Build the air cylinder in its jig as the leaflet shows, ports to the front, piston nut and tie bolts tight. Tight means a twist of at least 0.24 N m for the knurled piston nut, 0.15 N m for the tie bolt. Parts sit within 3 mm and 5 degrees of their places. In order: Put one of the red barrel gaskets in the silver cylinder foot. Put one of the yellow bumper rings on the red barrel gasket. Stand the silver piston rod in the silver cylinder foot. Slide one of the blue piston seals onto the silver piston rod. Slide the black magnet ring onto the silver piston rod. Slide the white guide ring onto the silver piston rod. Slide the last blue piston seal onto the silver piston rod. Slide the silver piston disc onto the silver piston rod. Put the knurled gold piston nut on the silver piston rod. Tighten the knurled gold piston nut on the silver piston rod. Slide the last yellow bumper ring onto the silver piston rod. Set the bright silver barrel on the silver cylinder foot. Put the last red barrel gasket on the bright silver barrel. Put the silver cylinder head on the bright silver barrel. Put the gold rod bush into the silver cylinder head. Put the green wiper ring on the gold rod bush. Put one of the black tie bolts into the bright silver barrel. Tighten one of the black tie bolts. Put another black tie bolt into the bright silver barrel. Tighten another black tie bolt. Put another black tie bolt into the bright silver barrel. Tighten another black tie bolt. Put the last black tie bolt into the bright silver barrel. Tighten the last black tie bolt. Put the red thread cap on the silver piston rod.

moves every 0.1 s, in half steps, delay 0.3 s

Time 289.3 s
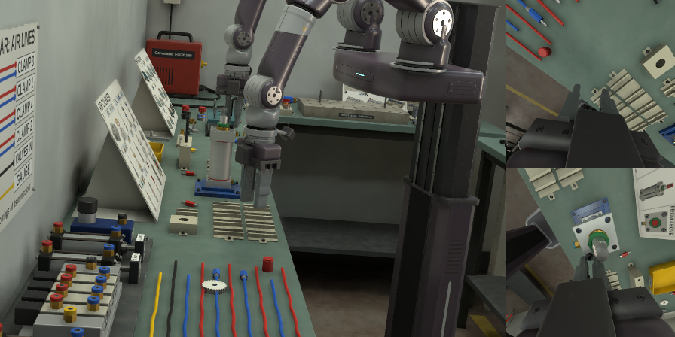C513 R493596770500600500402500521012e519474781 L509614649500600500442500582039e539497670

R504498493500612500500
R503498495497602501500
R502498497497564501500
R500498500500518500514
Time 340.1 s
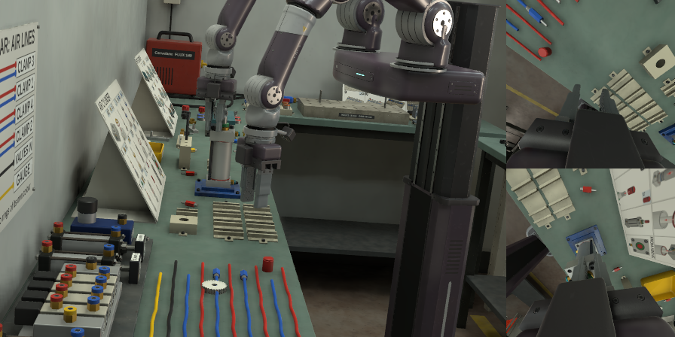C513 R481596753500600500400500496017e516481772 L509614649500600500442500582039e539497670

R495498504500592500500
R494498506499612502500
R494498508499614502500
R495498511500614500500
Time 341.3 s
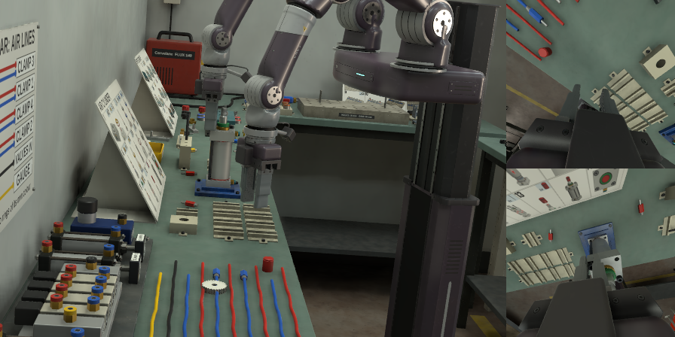C513 R479596755500600500504500600012e514481774 L509614649500600500442500582039e539497670

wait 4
R500496500502450501514
R501496496502400501506
R504496493500386500500
R509498494500386500500
R511500495500386500500
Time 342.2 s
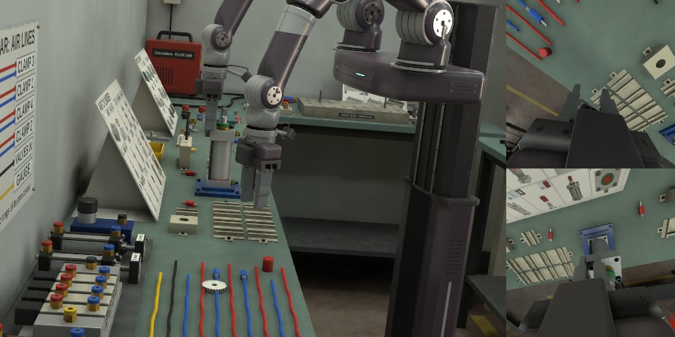C513 R478596755500600500478500598026e514481773 L509614649500600500442500582039e539497670

R509500497500386500500
R510498499500388500500
R509498501500398500500
R506498502500436500500
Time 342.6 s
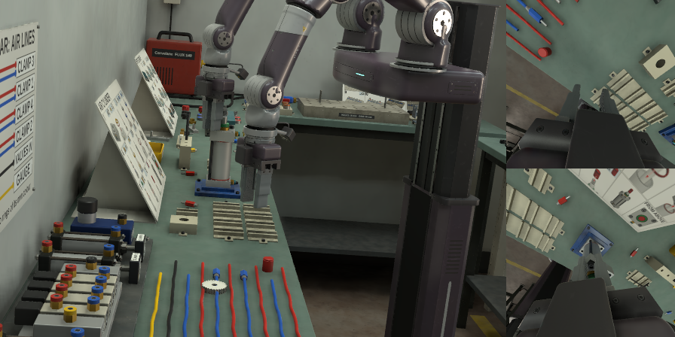C513 R480596753500600500416500555018e515481772 L509614649500600500442500582039e539497670

R503498502499484502482
R498498503499544502500
R495498504500592500500
R494498506500612500500
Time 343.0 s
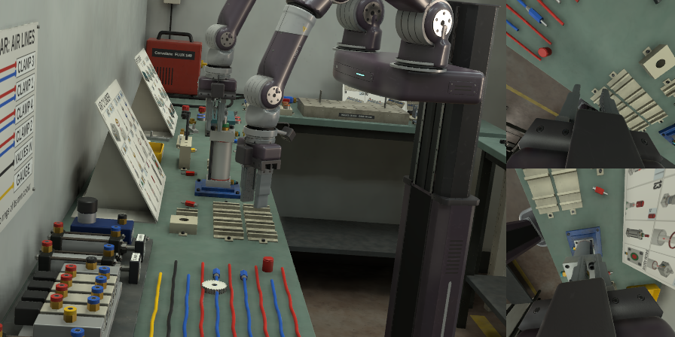C513 R481596753500600500401500487018e516481772 L509614649500600500442500582039e539497670

R493498507500614500500
R493498510500614500500
R495498511500614500500
R497498512499612502500
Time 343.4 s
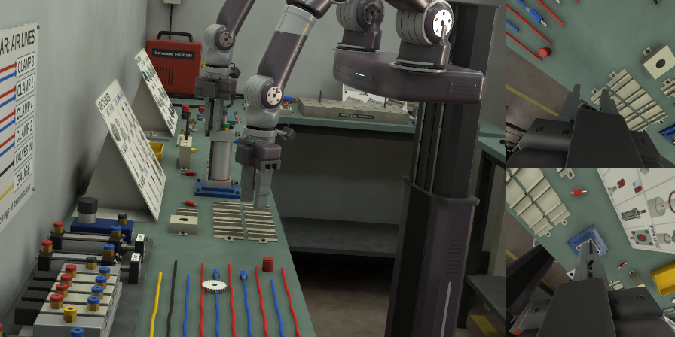C513 R480596753500600500415500552012e515481772 L509614649500600500442500582039e539497670

R497498512499600502500
R499498509500564500500
R499498504500518500515
R500498500500456500505
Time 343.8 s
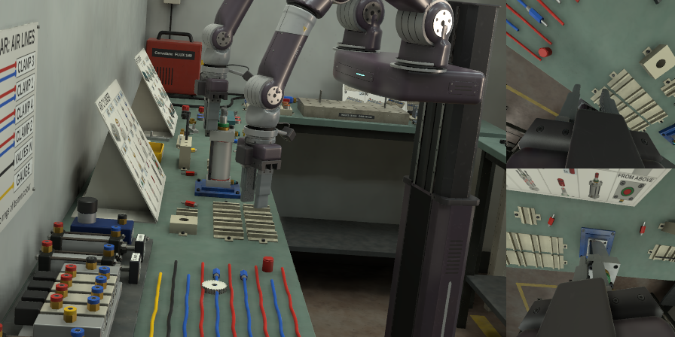C513 R479596754500600500484500599012e514481773 L509614649500600500442500582039e539497670

R502498497500408500500
R506498494502388501500
R509498494502386501500
R511498495500386500500
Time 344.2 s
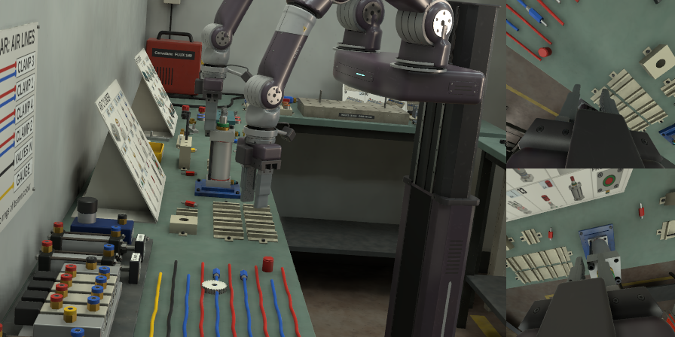C513 R478596755500600500478500598017e514481773 L509614649500600500442500582039e539497670

R508498498500386500500
R509500501500388500500
R509500501500398500500
R506498502500436500500
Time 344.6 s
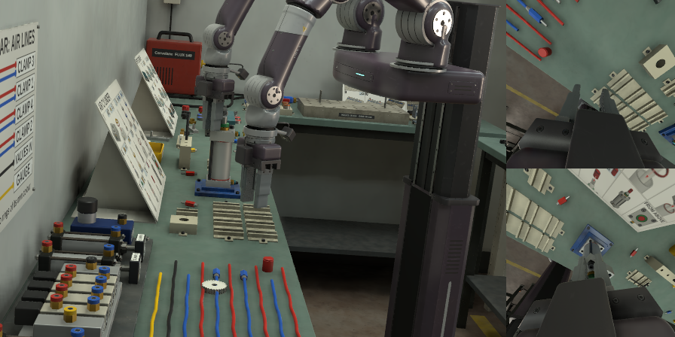C513 R480596753500600500416500555017e515481772 L509614649500600500442500582039e539497670

R503498502500484500483
R499498502500542500500
R495498504500592500500
R494498506500612500500
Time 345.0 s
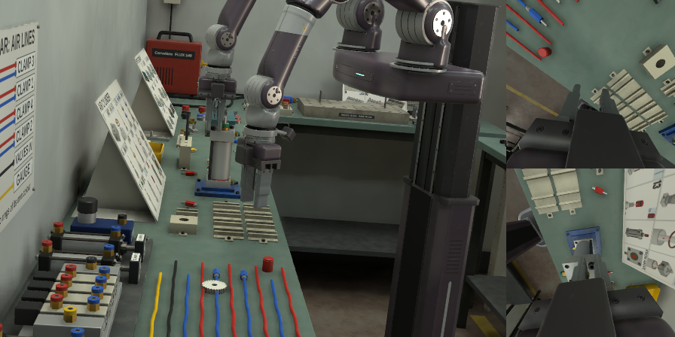C513 R481596753500600500401500487017e516481772 L509614649500600500442500582039e539497670

R493496507499614502500
R494496508499614502500
R495496511499614502500
R495496511500612500500
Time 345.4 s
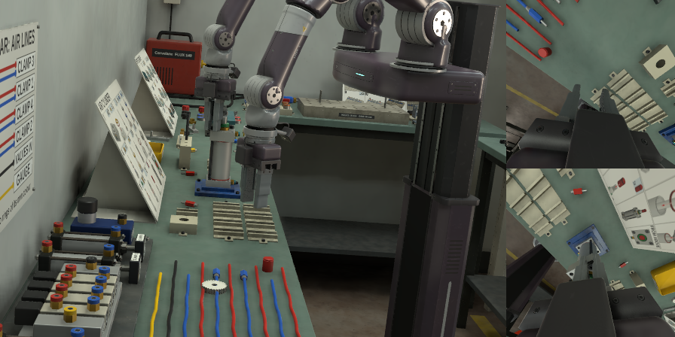C513 R480596753500600501409500542012e515481772 L509614649500600500442500582039e539497670

R498496511500602500500
R497498508499564502500
R498498506499524502500
R499498504502506501500
